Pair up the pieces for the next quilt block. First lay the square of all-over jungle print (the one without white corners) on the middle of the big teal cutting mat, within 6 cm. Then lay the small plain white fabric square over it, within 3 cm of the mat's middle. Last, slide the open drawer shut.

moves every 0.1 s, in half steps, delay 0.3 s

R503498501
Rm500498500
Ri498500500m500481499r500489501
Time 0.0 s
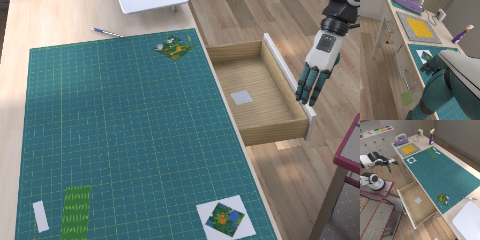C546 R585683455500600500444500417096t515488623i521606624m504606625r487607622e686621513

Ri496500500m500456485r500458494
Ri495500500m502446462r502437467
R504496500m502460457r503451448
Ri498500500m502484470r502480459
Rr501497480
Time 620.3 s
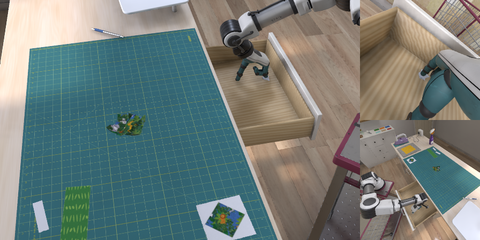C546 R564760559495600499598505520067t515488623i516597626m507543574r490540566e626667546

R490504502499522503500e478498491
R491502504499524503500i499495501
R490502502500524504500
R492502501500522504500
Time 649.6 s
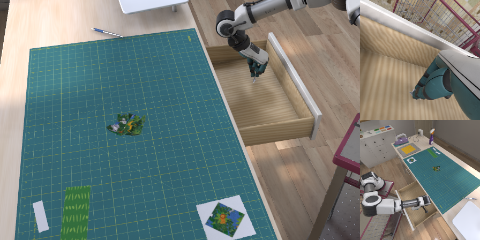C546 R566755557500600500598500480000t515540626i516555626m507545563r490543556e623665544

hold
hold
hold
hold
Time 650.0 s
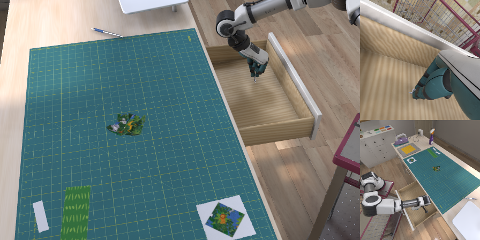C546 R566755557500600500598500480000t515540626i516555626m507545563r490543556e623665544

R503488501500498500500
R503478501500496500500
R502464499500496500500
R499454498500496500500
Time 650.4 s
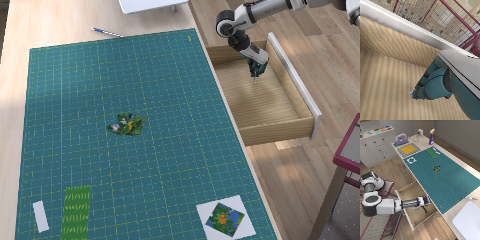C546 R566755557500600500598500480000t515540626i516555626m507545563r490543556e623665544

R497448497500494500500
R494440496500490500500
R493438492500486500500e496462482
R492438490500482500500
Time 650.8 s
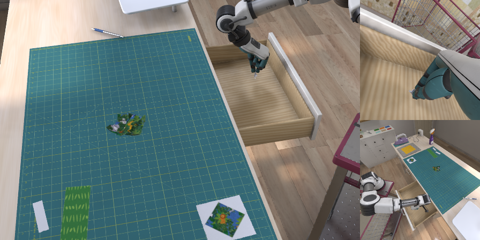C546 R565749557500600500598500483000t515540626i516555626m507545563r490543556e624661543

R488434485500476500500
R482436481500472500500e486454469
R476440477500470500500e476446460
R470440477500470500500e475454462
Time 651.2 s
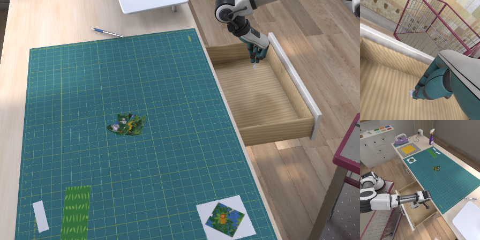C546 R563736556500600500600500493000t515540626i516555626m507545563r490543556e624653539

R470448477500470500500
R467456476500470500500
R469466475500470500500e479476472
R471476474500470500500e477470466
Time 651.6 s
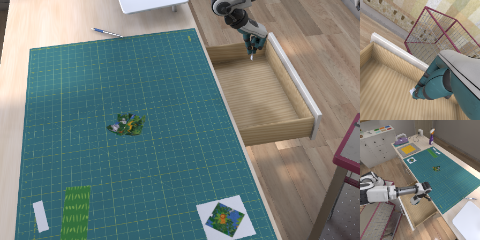C546 R558724551500600500599500514000t515540626i516555626m507545563r490543556e621643532

R471478474500470500500e479476472
R469480475500470500500e482488481
R469482475500472500500e484494487
R469482473501472502500e484494487
